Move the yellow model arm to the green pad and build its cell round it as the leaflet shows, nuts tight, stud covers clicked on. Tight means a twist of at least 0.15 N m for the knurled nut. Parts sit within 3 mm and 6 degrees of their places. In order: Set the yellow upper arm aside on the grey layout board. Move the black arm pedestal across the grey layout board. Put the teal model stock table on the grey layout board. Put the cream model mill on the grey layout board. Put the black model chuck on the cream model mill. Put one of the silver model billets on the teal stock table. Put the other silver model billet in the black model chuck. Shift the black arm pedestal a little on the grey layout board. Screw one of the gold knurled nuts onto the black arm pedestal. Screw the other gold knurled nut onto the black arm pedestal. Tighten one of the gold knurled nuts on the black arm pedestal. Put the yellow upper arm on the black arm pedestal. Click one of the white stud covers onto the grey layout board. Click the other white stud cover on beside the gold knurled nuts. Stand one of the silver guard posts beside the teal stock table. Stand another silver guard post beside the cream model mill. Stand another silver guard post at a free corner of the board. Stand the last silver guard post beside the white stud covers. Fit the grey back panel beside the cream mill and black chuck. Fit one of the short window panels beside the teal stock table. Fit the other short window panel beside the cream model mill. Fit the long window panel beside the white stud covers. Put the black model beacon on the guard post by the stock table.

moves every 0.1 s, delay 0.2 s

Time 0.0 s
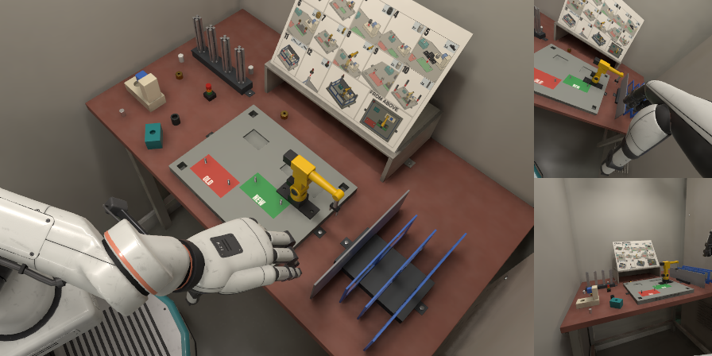C558 R489679311500600500586500552136t521485675i530648677m506649678r482650673l460647646e365596317

hold
R500502500
R500509500e500509500
R499517500e500518500
R499524500e500522500
R500524500e501520500
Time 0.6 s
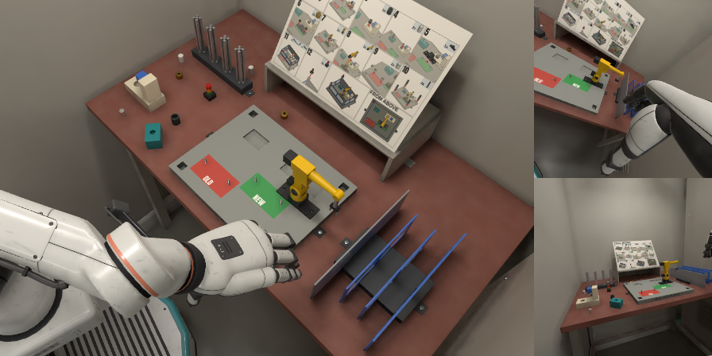C558 R489683311500600500586500552136t521485675i530648677m506649678r482650673l460647646e365600317

R500523500e500520500
R500519500e499520500
R499517500e499520500
R499514500e498521500
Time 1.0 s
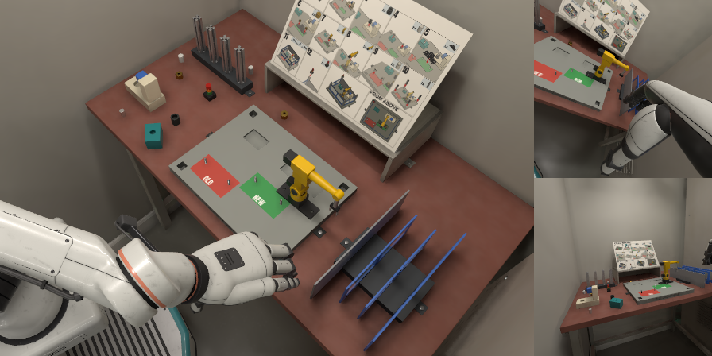C558 R489693311500600500586500552136t521485675i530648677m506649678r482650673l460647646e365608317

Re499513500
hold
R500499500
hold
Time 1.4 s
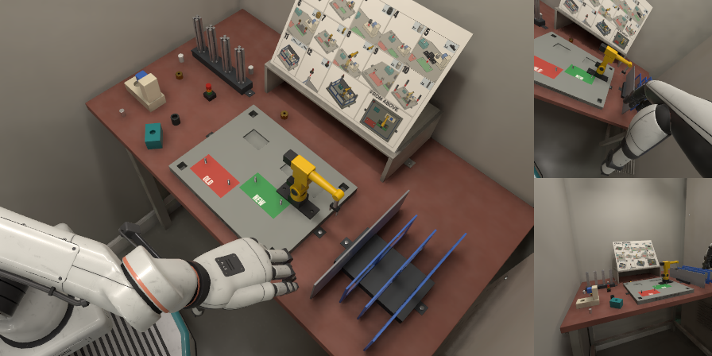C558 R489696311501600500586500552136t521485675i530648677m506649678r482650673l460647646e365614317

hold
R506496512500499500500
R513492525500498500500
R520488538500496499500
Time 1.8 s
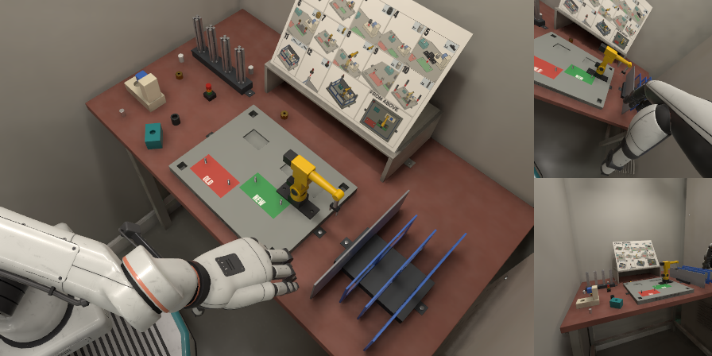C558 R490695315500600500585500553136t521485675i530648677m506649678r482650673l460647646e365614317

R525485547500495499500
R528483553501494498500
R528483554501493498500
R527483553502493498500
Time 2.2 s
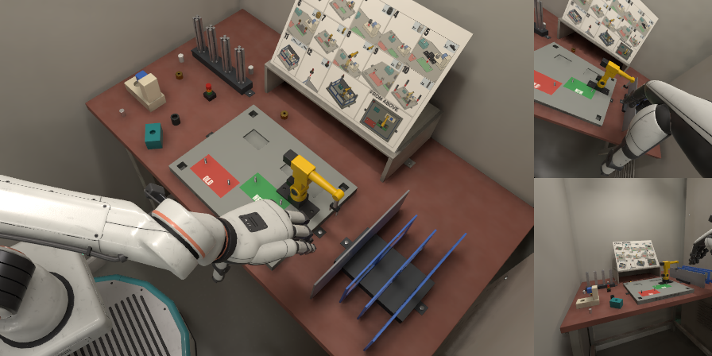C558 R500690333501600500581500558136t521484675i530648677m506649678r482650673l460647646e373613315

R528482555502493498500
R529482554502493498500
R529483554502493498500
R526489549502494498500
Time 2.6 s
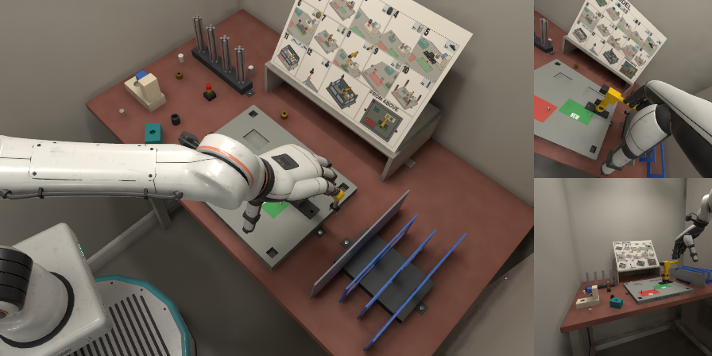C558 R512683356502600500575499567136t521484675i530649677m506649678r482650673l460647646e388615317

R522495542502496498500
R514505527502498498500
R506512512502499498500
R501509503
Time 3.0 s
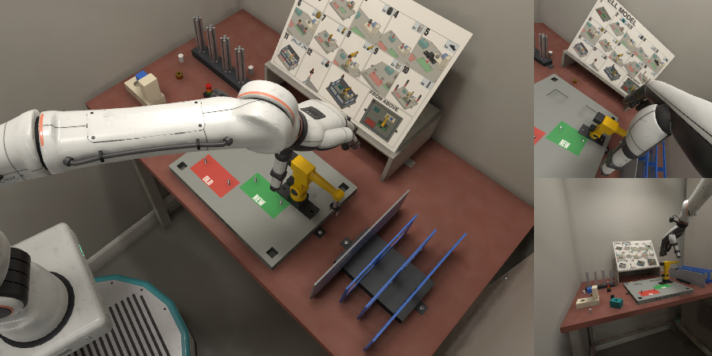C558 R522682374502600501570498571136t521484675i530649677m506649678r482650673l460647646e400618322

hold
R499500498
hold
hold
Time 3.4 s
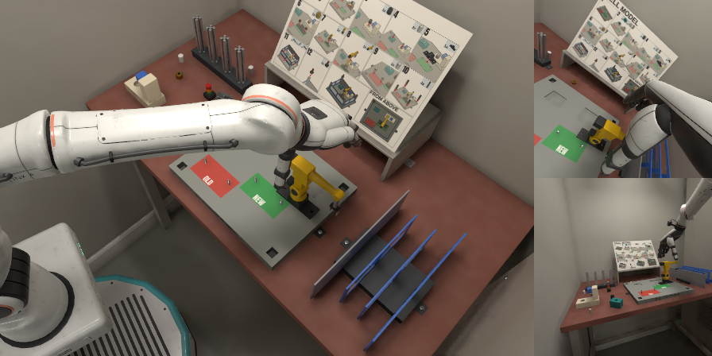C558 R523684375503600502570496571136t521484675i530649677m506649678r482650673l460647646e400618322

Rr500498500
Ri502500500m501500500r500472500l501489505
Ri503500500m502500500r501427480l505450508
Ri503500500m503500500r503413438l510414480
Rr503441426l509423439
